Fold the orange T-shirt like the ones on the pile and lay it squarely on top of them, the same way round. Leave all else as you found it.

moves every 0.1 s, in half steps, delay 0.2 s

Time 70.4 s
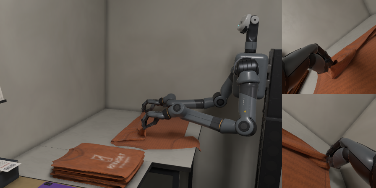C510 R513626764445582517422442525000t517544621i524558625m506560625r487552621e642595722 L512621633455588515583548472000t516450619i524445624m506446624r487449621e633598577

hold
hold
R500498500
hold
hold
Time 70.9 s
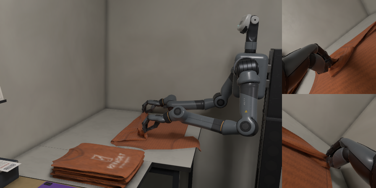C510 R513626764445581517423442525000t517544621i524558625m506560625r487552621e642595722 L513622633455588516583548472000t516450619i524445624m506446624r487449621e633598576

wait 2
L497500500 B499500500
L492500503 B497500500
L488500504 B494500500
L485500507 B492500500
L480498507 B489500500
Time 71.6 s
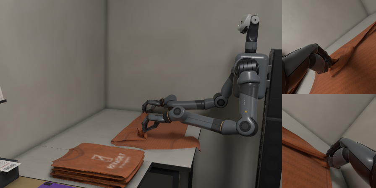C510 R514626763445581517422442525000t517544621i524558625m506560625r487552621e643595721 L512622633455588516583548472000t516450619i524445624m506446624r487449621e632598576

L477500510 B487500500
L474498509 B486500500
L474498509 B486500500
L474500509 B486500500
L476500508 B487500500
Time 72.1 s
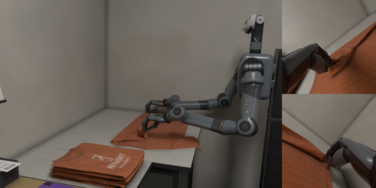C510 R521626761445581518423442525000t517544621i524558625m506560625r487552621e650595719 L512622633455588516583548472000t516450619i524445624m506446624r487449621e632598576

L479500509 B489500500
L483498508 B491500500
L488502504 B493500500
L492500503 B496500500
hold
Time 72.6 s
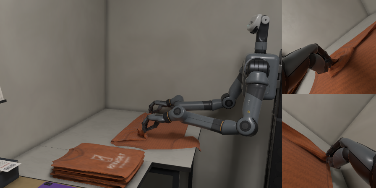C510 R526626759445581518423442525000t517544621i524558625m506560625r487552621e655595717 L512622633455588516583548472000t516450619i524445624m506446624r487449621e633598577

hold
hold
hold
hold
hold
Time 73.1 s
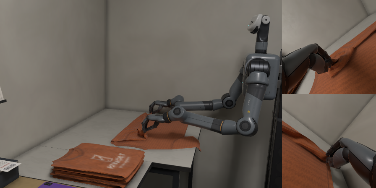C510 R526626759445581517423442525000t517544621i524558625m506560625r487552621e655595717 L512622633455588516583548472000t516450619i524445624m506446624r487449621e633598577

hold
L503508500
L507516500
L507520500
L504516499
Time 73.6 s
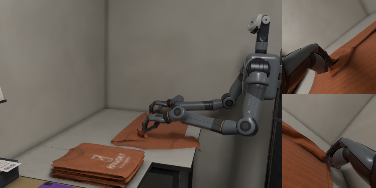C510 R526626759445581517423442525000t517544621i524558625m506560625r487552621e655595717 L513624633455588516583548472000t516450619i524445624m506446624r487449621e634599577

L504510499
L504506499
L504502499
Rt504521490 L504500499t504483492
Rt503515494i499486495m500490496r500501500 L504500499t503490496i499511496m500504498r500498500
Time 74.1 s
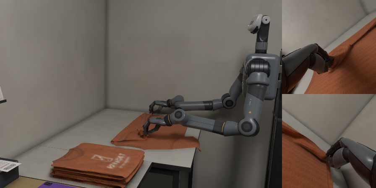C510 R526626759445581518423442525000t517544621i524558625m506560625r487552621e655595717 L514627633455588516583548472000t516450619i524445624m506446624r487449621e635599578

R500498500t501500500i500496498m500496498r500505500 L504500499t502504502i500502499m500499500r499494500
Rt500491503i500502500m500500499r499508500 Lt501515504i500496500m500494501r499493500
R500498500t500490503 L503498500t501514504i500497500m500495501
R500498500t500487502i501507500m500504499r499507500 L503498500t500515503i501493501m500492501r499492500
Rt500495500i500503500m500501500r500502500 L504498499t500506501i500497501m500498501r500496500
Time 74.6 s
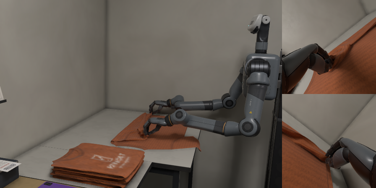C510 R526626759445581518423442525006t517537623i525559625m506560624r486559621e655595717 L515626633455588516583548472003t517462623i524442624m506441624r486442621e636599578

R500498500t500493500i501506500m500506500r499506500 L503496500t500508500i501493500m500494500r499493500
R500496500t500499499i500502500m500502500r500502500 L502496499t500501500i500498500m500499500r500499500
R500496500t500494500i501506500m500507500r499507500 L500496500t500506500i501494500m500494500r499494500
Rt500493500i501507500m500507500r499507500 L500496500t500508500i501493500m500492500r499492500
Lt500507500
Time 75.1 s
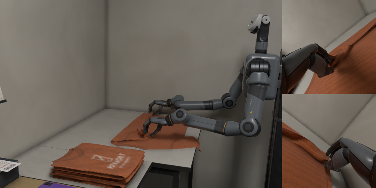C510 R526625759444581517423442525021t517528623i525566625m506566624r486566621e655595717 L516626633455588516583548472019t517471624i525435625m506435625r486435621e637599577

R501498502
Lr500499500
Li500499500
hold
R500498500 L502496499
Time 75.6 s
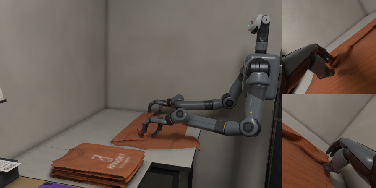C510 R526625759445581517423442525033t517522624i526572625m506572624r485572621e656595718 L516625633455588516583548472033t517478624i526429625m506428625r485428621e637599577

R500488500e499488498 L502486499e500486497
R502472499e499470498 L500472500e500470500
R500456497e500458500 L500458500e500458500
R502448499e502456503 L500448500e498456497
R500446500e502458506 L500448500e498456497
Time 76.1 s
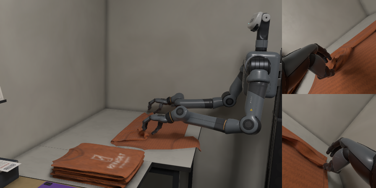C510 R526619759445581518423442525033t517522624i526572625m506572624r485572621e656589718 L516619633455588516583548472033t517478624i526428625m506428625r485428621e637594577

R500452500e501458502 L500452500e499458498
R500460500e500458500 L500460500e500458500
R500462500e500458500 L500460500e500458500
R500462500e499458498 L501462502e501460502
R500470500e496458495 L501470502e504460505
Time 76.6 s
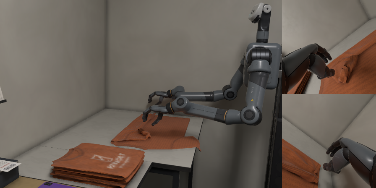C510 R526607759445581517423442525033t517522624i526572625m506572624r485572621e656578718 L516607633455588516583548472033t517478624i526428625m506428625r485428621e636582577

R500486500e496474495 L502486499e504476505
hold
hold
hold
hold
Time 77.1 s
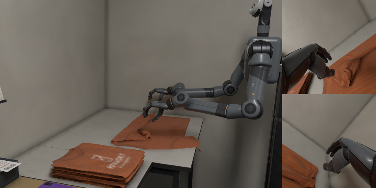C510 R526603759445581517423442525033t517522624i526572625m506572624r485572621e656572718 L516603633455588516583548472033t517478624i526428625m506428625r485428621e637577577

hold
B495500500
B487500500
B477500500
B467500500
B457500500
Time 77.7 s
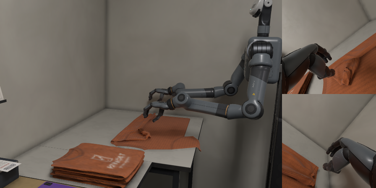C510 R529603758445582517422442525033t517522624i526572625m506572624r485572621e661572716 L518603632455588516583548472033t517478624i526428625m506428625r485428621e642577575

B450500501
B443500501
B439500501
B435500500
B433500500
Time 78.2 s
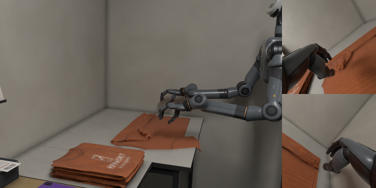C510 R554603749445581517422442525033t517522624i526572625m506572624r485572621e687572706 L544603622455588516583548472033t517478624i526428625m506428625r485428621e668577566

B432500500
B434500501
L498500501 B436500501
B441500500
B447500500
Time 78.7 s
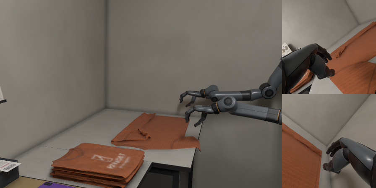C510 R589602736444581517423442525033t517522624i526572625m506572624r485572621e721572694 L579603610455588516583548472033t517478624i526428625m506428625r485428621e703577554

B454500500
B462500500
B471500500
B482500501
B492500501
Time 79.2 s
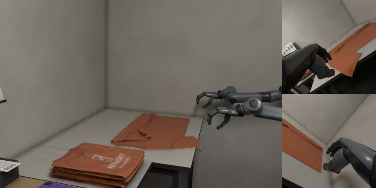C510 R613602727444581517423442525033t517522624i526572625m506572624r485572621e743572686 L603602601454588516583548472033t517478624i526428625m506428625r485428621e725577546

B500500504
B506500512
B511500524
R498500497 L500502497 B515500536
L499502496 B520501546
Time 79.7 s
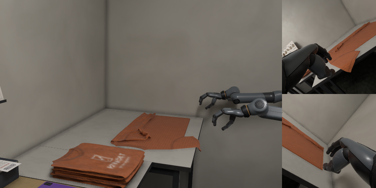C510 R612603723444581516422442523033t517522624i526572625m506572624r485572621e740572685 L604603597454588514584548474033t517478624i526428625m506428625r485428621e727577544

R496500495 B524501555
L498502497 B527501561
B529502567
B532502573
R500498497 B534502577
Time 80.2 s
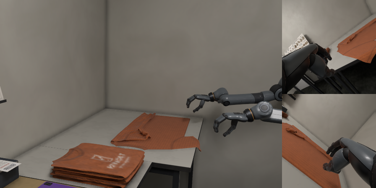C510 R580603692442581505419442507033t517522624i526572625m506572624r485572621e712572679 L598603567452588505587548491033t517478624i526428625m506428625r485428621e729577539

B534503578
L499500498 B534503581
L500500497 B534503578
B534503574
B532502570
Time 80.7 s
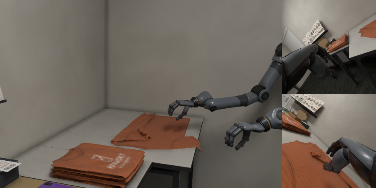C510 R547603635443581487420442483033t517522624i526572625m506572624r485572621e677572662 L601603521453588491586548517033t517478624i526428625m506428625r485428621e734577533

B529502564
L501498502 B526502558
B522502552
L501498502 B519501542
R502498503 B514501531
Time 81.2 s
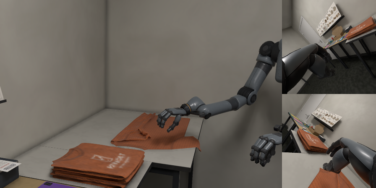C510 R532603581448581474427442464033t517522624i526572625m506572624r485572621e652572641 L613603484457588480579548538033t517478624i526428625m506428625r485428621e739576529

L498498504 B510501521
R500498507 B505501511
L501498504 B502501500
B504501489
L501498502 B509500478
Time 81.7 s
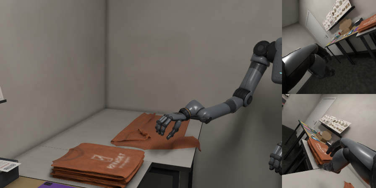C510 R530603562451581470431442457033t517522624i526572625m506572624r485572621e646572634 L619603472459588476575548545033t517478624i526428625m506428625r485428621e740577528

R496504501 L496500501 B514500467
R494506502 B518500456
L493502500 B522499446
R500500503 L497500502 B526499436
R501500504 B529498429
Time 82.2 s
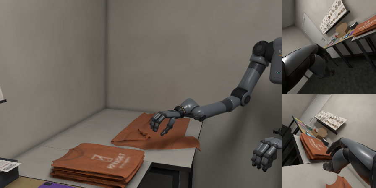C510 R521603580448581475427442465033t517522624i526572625m506572624r485572621e643572640 L599603481456588480580548537033t517478624i526428625m506428625r485428621e722577523

B531498424
R497502502 B532498420
L498500501 B534497418
R501500502 L500500503500502500500 B535497415
B535497416
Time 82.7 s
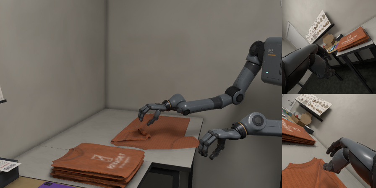C510 R505603627443581489420442485033t517522624i526572625m506572624r485572621e639572654 L556603511453588492587548515033t517478624i526428625m506428625r485428621e684577519

B534497420
B532497424
B530497429
B528497435
L502498499 B525498444
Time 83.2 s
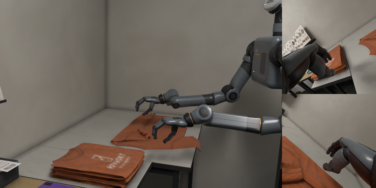C510 R504603683442581506419442510033t517522624i526572625m506572624r485572621e640572668 L518603557453588507587548488033t517478624i526428625m506428625r485428621e644577526

B521498454
R500498497 L502498496 B516498464
B512499473
R502496496 B508499484
R499496496 L502498496500498500500
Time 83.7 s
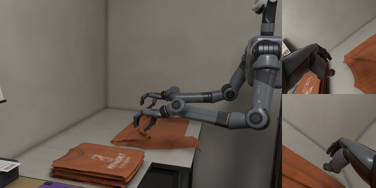C510 R512603717445581517422442525033t517522624i526572625m506572624r485572621e642572677 L501603591455588516583548472033t517478624i526428625m506428625r485428621e622576536

hold
R500498497
hold
hold
hold
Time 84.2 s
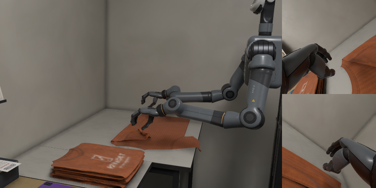C510 R512602719445581518423442526033t517522624i526572625m506572624r485572621e641572677 L500603594455588516583548471033t517478624i526428625m506428625r485428621e620577537

B501500500
B510500500
B525500500
B537500502
B540500505
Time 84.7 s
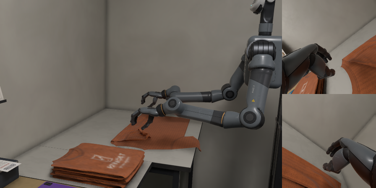C510 R511601721444581519423441526033t517522624i526572625m506572624r485572621e637572679 L498602595455588517583548471033t517478624i526428625m506428625r485428621e615577539

B533500504
B517500503
hold
hold
hold
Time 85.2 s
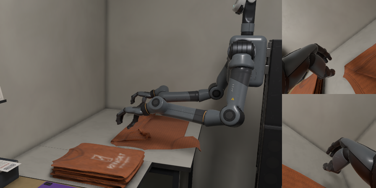C510 R492604727446582518422443526033t517522624i526572625m506572624r485572621e624572683 L481604601456588516584547471033t517478624i526428625m506428625r485428621e604577543

hold
hold
hold
hold
hold
